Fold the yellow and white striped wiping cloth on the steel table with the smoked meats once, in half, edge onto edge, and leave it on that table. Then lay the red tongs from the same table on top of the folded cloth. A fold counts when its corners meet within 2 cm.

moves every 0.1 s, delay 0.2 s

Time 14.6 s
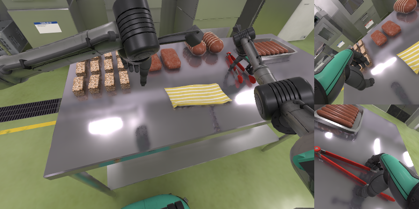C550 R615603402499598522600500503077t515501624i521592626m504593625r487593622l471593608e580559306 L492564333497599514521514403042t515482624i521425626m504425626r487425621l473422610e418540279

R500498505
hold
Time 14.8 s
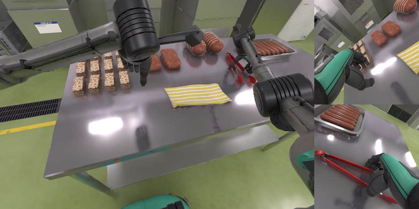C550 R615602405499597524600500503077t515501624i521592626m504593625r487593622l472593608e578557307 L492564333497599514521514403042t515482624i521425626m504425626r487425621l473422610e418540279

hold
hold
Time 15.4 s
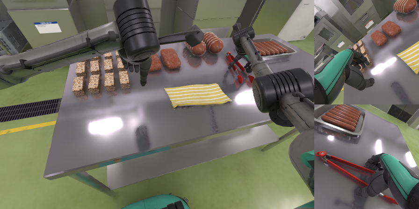C550 R615602406499597524600500503075t515502624i521592625m504591625r487592622l473590609e577555308 L492564333497599514521514403042t515482624i521425626m504425626r487425621l473422610e418540279

Rt500505500i500495500m500495500r500495500
Rt500505500i500495500m500495500r500495500l500497500
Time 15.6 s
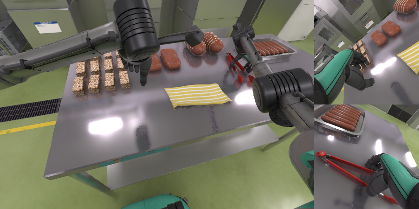C550 R615602406499597524600500503066t515506624i521587625m504587625r487587622l473585610e577555308 L492564333497599514521514403042t515482624i521425626m504425626r487425621l473422610e418540279

Rt500505500i500495500m500495500r500495500l500495500
Rt500504500i500495500m500495500r500495500
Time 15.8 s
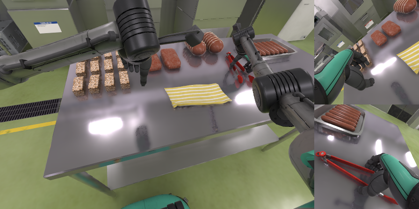C550 R615602406499597524600500503060t515509624i521584625m504584625r487584622l473585609e577555308 L492564333497599514521514403042t515482624i521425626m504425626r487425621l473422610e418540279

Rt500504500i500495500m500495500r500495500l500496500
Rt500504500i500495500m500495500r500495500l500496500
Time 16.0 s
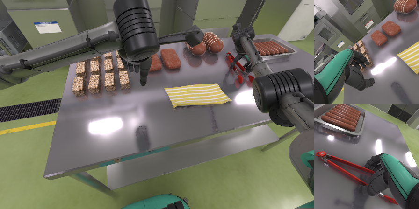C550 R615602406499597524600500503054t515512624i521581625m504581625r487581622l473581609e577555308 L492564333497599514521514403042t515482624i521425626m504425626r487425621l473422610e418540279

Rt500504500i500495500m500495500r500495500l500495500
Rt500499500i500495500m500495500r500501500l500496500
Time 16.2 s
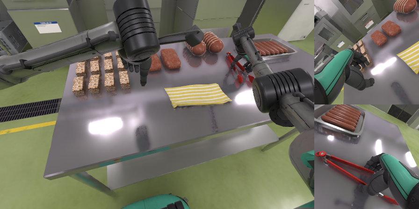C550 R615602406499597524600500503048t515514624i521578626m504577625r487578622l473580609e577555308 L492564333497599514521514403042t515482624i521425626m504425626r487425621l473422610e418540279

Ri500495500m500495500l500502500
Ri500495500m500501500
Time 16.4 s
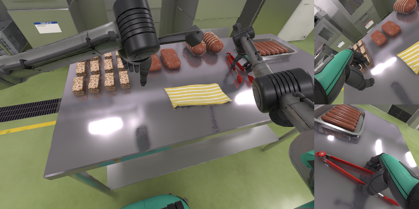C550 R615602406499597524600500503045t515515624i521575626m504575625r487576622l473577609e577555308 L492564333497599514521514403042t515482624i521425626m504425626r487425621l473422610e418540279

Ri500494500m500501500
Rt500513499i500495499m500497499r500498500
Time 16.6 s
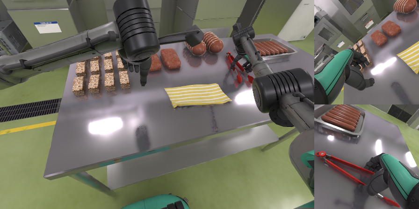C550 R615602406499597524600500503045t515513624i521573626m504574625r487578622l473577609e577555308 L492564333497599514521514403042t515482624i521425626m504425626r487425621l473422610e418540279

Rt501525495i500489497m500493498r500497499l500499500
Rt502534491i499485495m500491497r500495499
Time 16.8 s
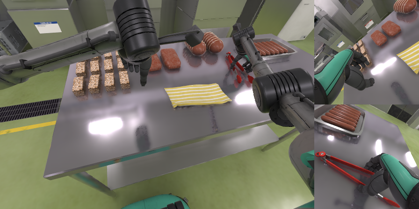C550 R616602406499597524600500503045t515512624i521571626m504574625r487578622l473579609e577555308 L492564333497599514521514403042t515482624i521425626m504425626r487425621l473422610e418540279

Rt502525493i499485495m500493498
Rt502516496i499483495m500492499r500497500l500499500
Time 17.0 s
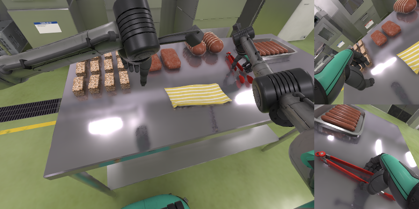C550 R615602406499597524600500503027t515526623i521567625m504570624r487576621l473579609e577555308 L492564333497599514521514403042t515482624i521425626m504425626r487425621l473422610e418540279

Rt501508499i500484496m500493500r500497500
Rt501505499m500494500
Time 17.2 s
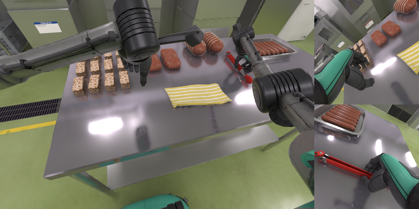C550 R615602406499597524600500503009t515539619i520561623m504565623r487573621l473579609e577555308 L492564333497599514521514403042t515482624i521425626m504425626r487425621l473422610e418540279

Rt502505499i500489497
R500498500t502509498i499490497m500496500r500499500
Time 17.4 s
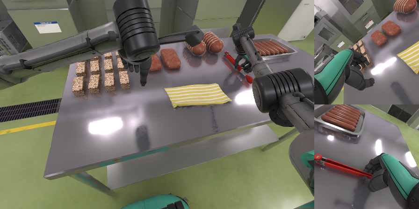C550 R615602406499597524600500503007t515537621i521558623m504561623r487572621l473578609e577555308 L492564333497599514521514403042t515482624i521425626m504425626r487425621l473422610e418540279

Rr500499500
Rt503512497m500496500
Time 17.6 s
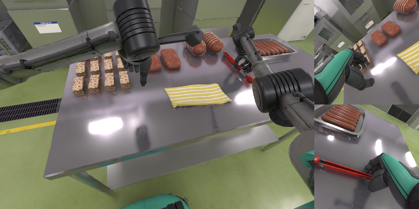C550 R615602406499597524600500503008t515535622i521556623m504560623r487571621l473578609e577555308 L492564333497599514521514403042t515482624i521425626m504425626r487425621l473422610e418540279

Rt503513496i500489497m500495499r500499500
Ri500488496r500499500
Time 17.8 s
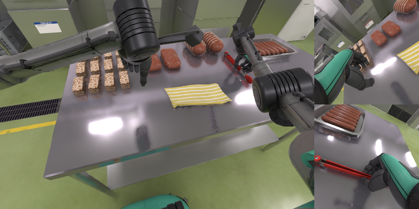C550 R615602406499597524600500503007t515535622i520556624m504559624r487570621l473578609e577554308 L492564333497599514521514403042t515482624i521425626m504425626r487425621l473422610e418540279

R499498499t502513496m500495498
R499492499t502514495i499488495m500494498r500499500
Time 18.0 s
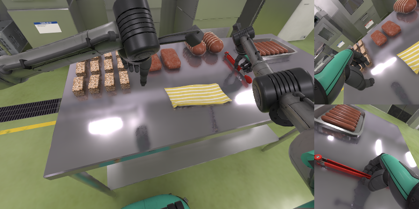C550 R615602406499597524600500503007t515535623i521556625m504558625r487570621l473578609e577554308 L492564333497599514521514403042t515482624i521425626m504425626r487425621l473422610e418540279

R499485498
R495474494500498500500
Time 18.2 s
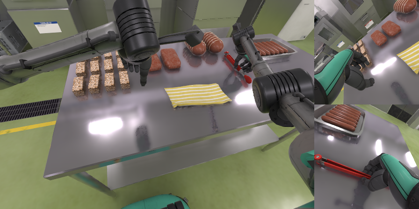C550 R615602406499597524600500503007t515535623i521555625m504558624r487569621l473578609e577555308 L492564333497599514521514403042t515482624i521425626m504425626r487425621l473422610e418540279

R490468490500496500500t502517494i499487495m501494497r500499500l500499500
R487469488500490500500t503520493i499486494r500498500
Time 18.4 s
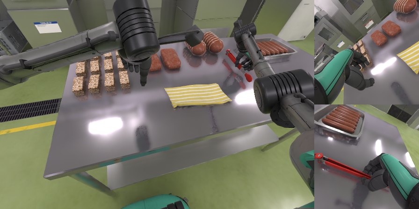C550 R615599405499597524600500503006t515535623i521555625m503557625r487569621l473578609e578555308 L492564333497599513521514403042t515482624i521425626m504425626r487425621l473422610e418540279

R484476487500484500500t503522491i499484493m501493496e524516482
R481481485500481500500t503524490i500483493m501492496r500498500l500499500
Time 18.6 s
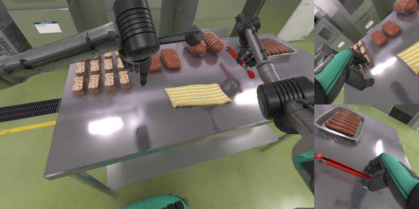C550 R612591403498597524600500507006t515535623i520555625m504557624r487568621l473577609e581558305 L492564333497599513521514403042t515482624i521425626m504425626r487425621l473422610e418540279

R479484483499480501500r500498500
R479487482499479501500m500492496r500498500l500499500
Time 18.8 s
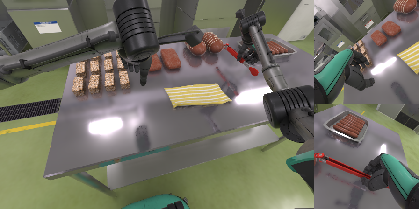C550 R609586400496597524598499520006t515535623i520555625m504556624r487567621l473577609e586562302 L492564333497599513521514403042t515482624i521425626m504425626r487425621l473422610e418540279

R479489482500479500500
R479490481500480500500i495485493m500491495r500498500l500499500
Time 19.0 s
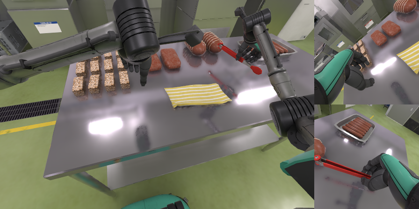C550 R605584398493597523595500530006t516535623i524554625m505557624r487566621l473576609e590565297 L492564333497599513521514403042t515482624i521425626m504425626r487425621l473422610e418540279

R478491481499480501500
R478493481499480501500
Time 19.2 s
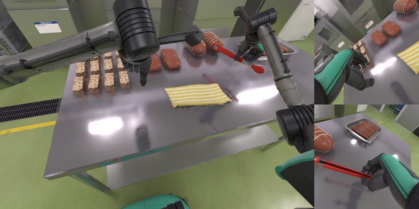C550 R601582394490597522590499544006t515535623i525554625m504557624r488565621l473576609e594567293 L492564333497599513521514403042t515482624i521425626m504425626r487425621l473422610e418540279

R478494481500480501500t505524490r500498500l500499500
R478496481500480500500
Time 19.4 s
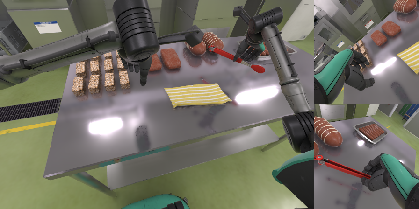C550 R595580389486597519580500559006t515535623i521555625m504556624r488564621l473575609e597569289 L492564333497599513521514403042t515482624i521425626m504425626r487425621l473422610e418540279

R477498482500480500500
R476500482499480501500m500492496r500498500l500499500
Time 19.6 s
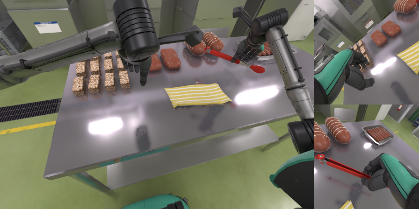C550 R590579385483597518571500570006t515535623i520555625m504556623r488563621l473575609e600571286 L492564333497599513521514403042t515482624i521425626m504425626r487425621l473422610e418540279

R475501481499480501500
R476501481500480501500
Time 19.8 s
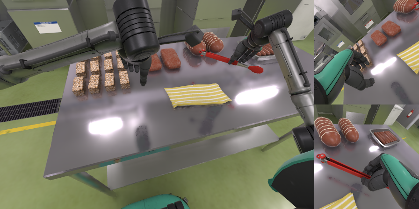C550 R585579381481597515560499580006t515535623i520555625m504555623r488562621l473575609e602572282 L492564333497599513521514403042t515482624i521425626m504425626r487425621l473422610e418540279

R477501481500480500500r500498499l500499500
R477502482500480500500
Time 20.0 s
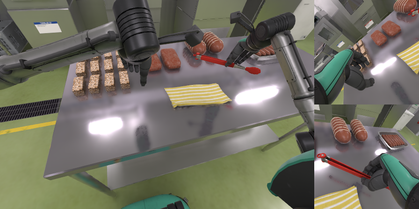C550 R580579377479597512548500588005t515535623i520555625m504555623r488561621l473574609e603573279 L492564333497599513521514403042t515482624i521425626m504425626r487425621l473422610e418540279

R477503483500480500500
R477505483499480501500
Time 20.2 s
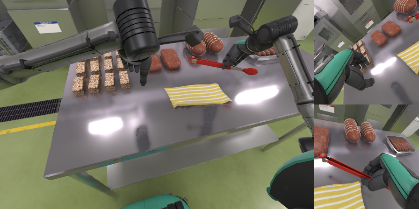C550 R575579373478597509535500594005t515535623i520555625m504555623r488560620l473574609e604574277 L492564333497599513521514403042t515482624i521425626m504425626r487425621l473422610e418540279

R476506483499480501500m501492496l500499500e503503492
R476507483500480500500e503503492
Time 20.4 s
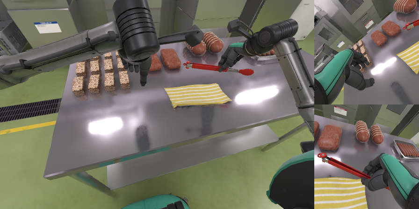C550 R570580369477597505521499598005t515535623i520555625m504555623r488559620l473573609e605575274 L492564333497599514521514403042t515482624i521425626m504425626r487425621l473422610e418540279

R476508484500481500500e501504493
R478508484500482501500
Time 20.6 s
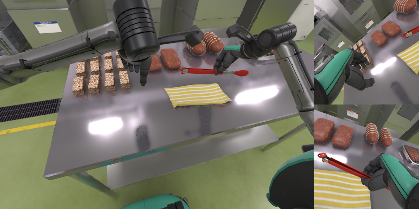C550 R565582365476597501506500600005t516535623i520555625m504555623r488559620l472573609e606576273 L492564333497599513521514403042t515482624i521425626m504425626r487425621l473422610e418540279

R481509484500484501500t503524490l500498500
R484512486500489500500
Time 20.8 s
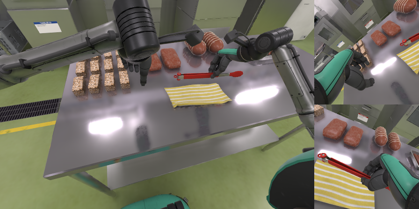C550 R560584362476597498492500600005t516535623i520555625m505555623r488559620l472572609e606577271 L492564333497599514521514403042t515482624i521425626m504425626r487425621l473422610e418540279

R486515489500495500500
R491510493
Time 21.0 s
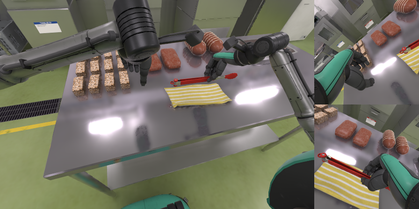C550 R556586358476597496481500598005t516534623i520555625m505555623r488559620l472572609e606578269 L492564333497599514521514403042t515482624i521425626m504425626r487425621l473422610e418540279

Rm500491495l500498500
R500499500499500500500
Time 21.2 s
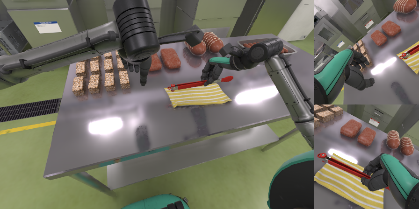C550 R553589356477597495479500598005t516534623i520555625m505555623r488559620l472571609e605579268 L492564333497599514521514403042t515482624i521425626m504425626r487425621l473422610e418540279

hold
Rl500498500
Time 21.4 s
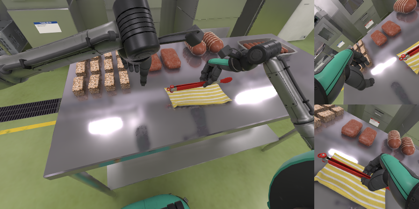C550 R553589356476597495479500598005t515534623i520555625m504555623r488559620l472570609e605580267 L492564333497599514521514403042t515482624i521425626m504425626r487425621l473422610e418540279

hold
hold
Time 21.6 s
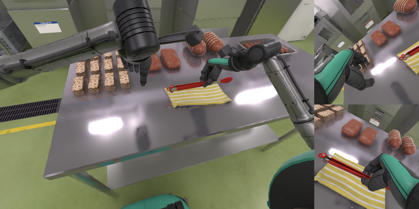C550 R553589356477597494479500598005t515534623i520555625m504555623r488559620l472569609e605580268 L492564333497599514521514403042t515482624i521425626m504425626r487425621l473422610e418540279

R501512500l500498500
R502524500
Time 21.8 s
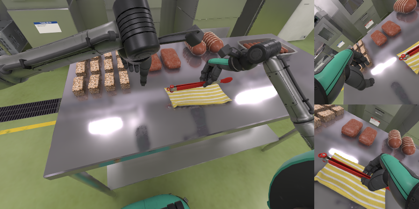C550 R553589356476597494479501598005t515534623i520555625m504555623r488559620l472568609e605580268 L492564333497599514521514403042t515482624i521425626m504425626r487425621l473422610e418540279

R502525499
R501517499l500498500
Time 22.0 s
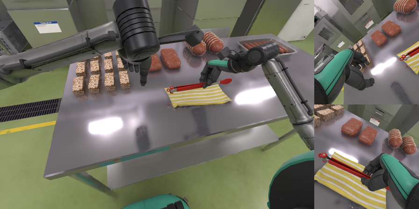C550 R553593356477597494479501598005t516534623i520555625m504555623r488559620l472567609e605580267 L492564333497599514521514403042t515482624i521425626m504425626r487425621l473422610e418540279

R500511499
R500507498
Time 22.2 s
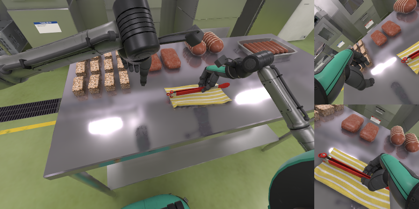C550 R554598356476597494479501598005t516534623i520555625m504555623r488559620l472566609e605582264 L492564333497599513521514403042t515482624i521425626m504425626r487425621l473422610e418540279

Rl501498500
R500500499
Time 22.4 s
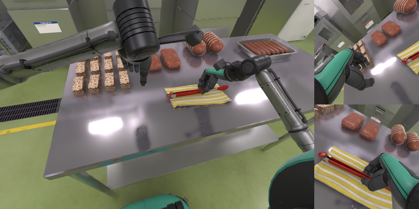C550 R553600356476597494479501598005t516534623i520555625m504555623r488559620l472565609e604583263 L492564333497599514521514403042t515482624i521425626m504425626r487425621l473422610e418540279

hold
Rt502523491l500498500
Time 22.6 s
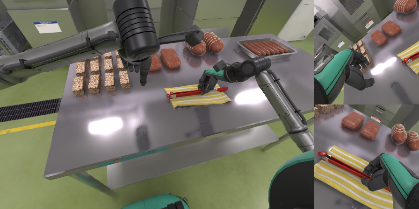C550 R554600356476597494479500598005t516534623i520555625m504555623r488559620l473564609e604583263 L492564333497599514521514403042t515482624i521425626m504425626r487425621l473422610e418540279

hold
hold
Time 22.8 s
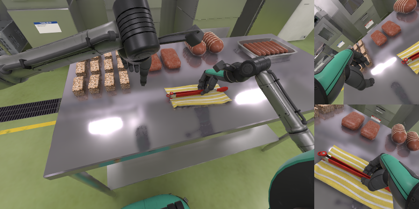C550 R554601356476597494479500598005t516534623i520555625m504555623r488559620l473563609e604583263 L492564333497599514521514403042t515482624i521425626m504425626r487425621l473422610e418540279

Rm501491495l500498500
R500500500
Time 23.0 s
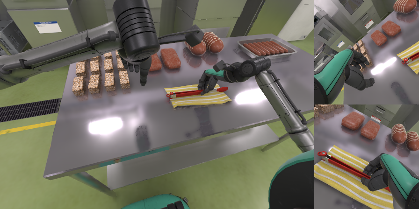C550 R554601356476597494479500598005t515534623i520555625m504555623r488559620l473561609e604583263 L492564333497599514521514403042t515482624i521425626m504425626r487425621l473422610e418540279

hold
Rm500490494l500498500
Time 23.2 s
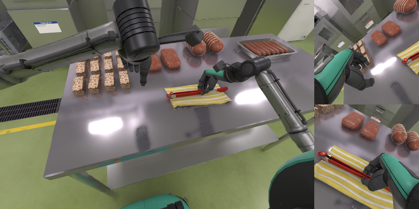C550 R554601356476597494479500598005t515534623i520555625m504555623r488559620l473561609e604583263 L492564333497599514521514403042t515482624i521425626m504425626r487425621l473422610e418540279

hold
hold
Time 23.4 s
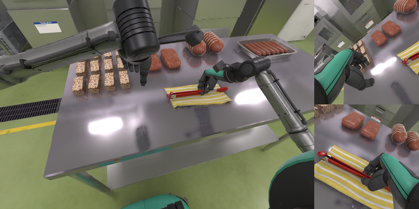C550 R554601356476597494479501598005t515534623i520555625m505555623r488559620l473560609e604583263 L492564333497599514521514403042t515482624i521425626m504425626r487425621l473422610e418540279

Rt501512496i500492497m500495497
Rt500501500i500500501m501500500l500501500
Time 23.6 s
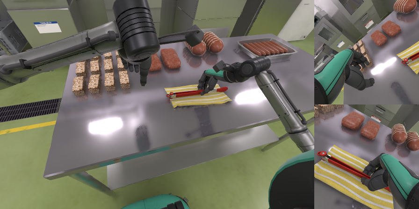C550 R554601356476597494479500598005t515534624i520555625m505554623r488559620l473558609e604583263 L492564333497599514521514403042t515482624i521425626m504425626r487425621l473422610e418540279

Rt500499500i500501500m500501500r500501500l500502500
Rt500499500i500501500m500502500r500502500l500503500
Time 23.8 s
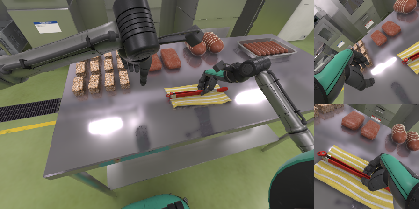C550 R554601356476597494479500598006t515534624i520555625m505555623r488559620l473558609e604583263 L492564333497599514521514403042t515482624i521425626m504425626r487425621l473422610e418540279

Rt500500499i500501499m500501500r500503500l500504500
Rt500501499i500501499m500501499r500504500l500504500
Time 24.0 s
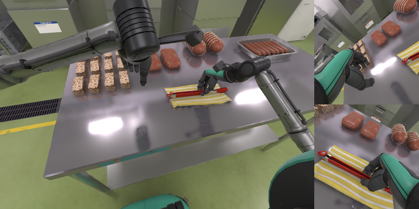C550 R554601356476597494479500598013t515530625i520558626m505557624r488560620l473560609e604583263 L492564333497599514521514403042t515482624i521425626m504425626r487425621l473422610e418540279

Rt500496499i500511499m500509500r500510501l500509500
Rt500490499i500517498m499513500r500515501l499513500
